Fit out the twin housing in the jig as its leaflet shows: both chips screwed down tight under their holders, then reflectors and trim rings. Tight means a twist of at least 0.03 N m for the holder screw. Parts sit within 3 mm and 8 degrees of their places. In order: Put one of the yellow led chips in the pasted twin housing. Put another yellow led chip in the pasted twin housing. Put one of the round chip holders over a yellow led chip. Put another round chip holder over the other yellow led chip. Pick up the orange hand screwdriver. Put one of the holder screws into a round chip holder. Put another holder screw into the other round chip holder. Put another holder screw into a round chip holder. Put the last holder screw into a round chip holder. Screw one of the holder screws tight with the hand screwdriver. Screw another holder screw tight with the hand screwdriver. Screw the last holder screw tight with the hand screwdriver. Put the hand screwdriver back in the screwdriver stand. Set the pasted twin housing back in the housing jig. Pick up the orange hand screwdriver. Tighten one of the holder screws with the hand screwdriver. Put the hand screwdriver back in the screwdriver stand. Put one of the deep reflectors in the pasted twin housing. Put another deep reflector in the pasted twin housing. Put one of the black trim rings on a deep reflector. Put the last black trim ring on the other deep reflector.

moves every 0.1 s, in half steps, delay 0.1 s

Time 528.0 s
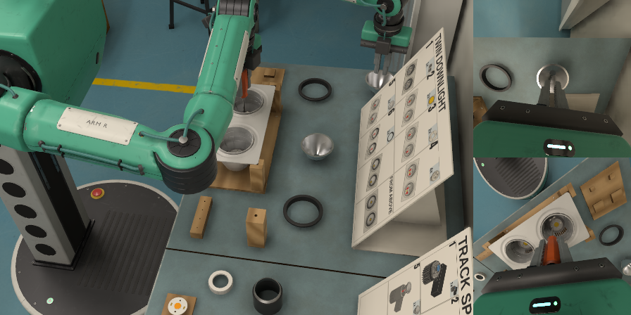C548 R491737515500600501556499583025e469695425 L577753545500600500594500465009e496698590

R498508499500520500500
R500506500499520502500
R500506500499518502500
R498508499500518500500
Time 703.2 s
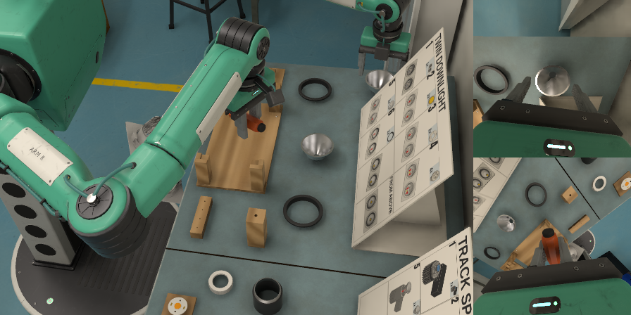C548 R496715457500600501431501427025e444681385 L577757545500600500594500465086e495700590

R500504418498476499500 L496508499
R501506427498478499500 L498506499
R501508438500488500500 L497506501
R501510449500496500500 L497506501
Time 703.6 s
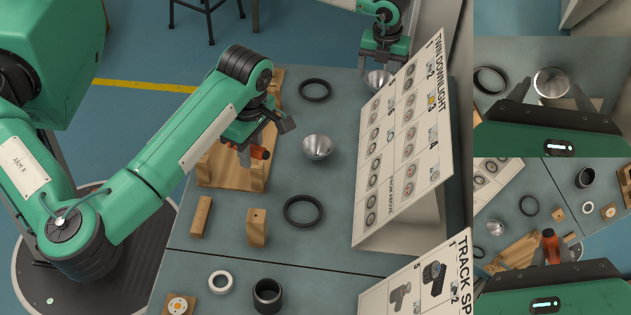C548 R497716440500600501444500417025e434683376 L578759544500600500594500465086e495700589

R502520462
R501526475
R499516487
hold
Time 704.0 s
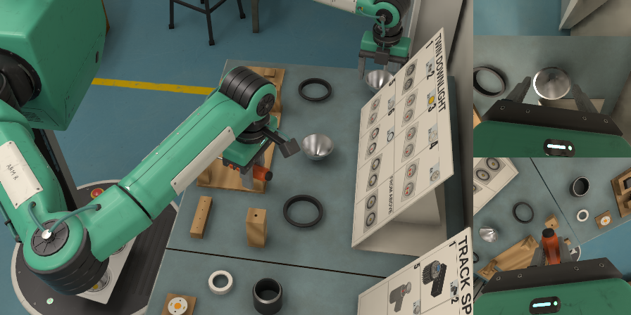C548 R497721432500600501445500417025e429685373 L578760544500600500594500465086e495701589

hold
hold
hold
hold
R499498504 L497498503
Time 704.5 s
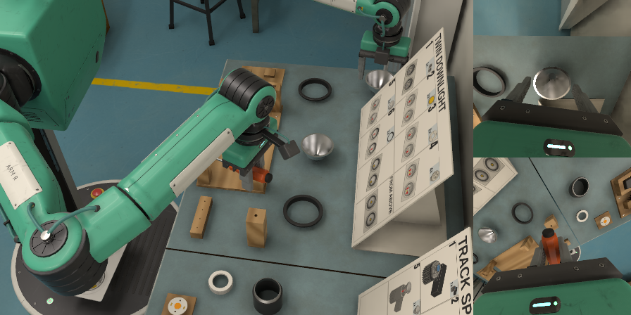C548 R497721432500600501445500417025e428685372 L578760545500600500594500465086e495701589

R498498506
hold
hold
hold
R500498500498500495500
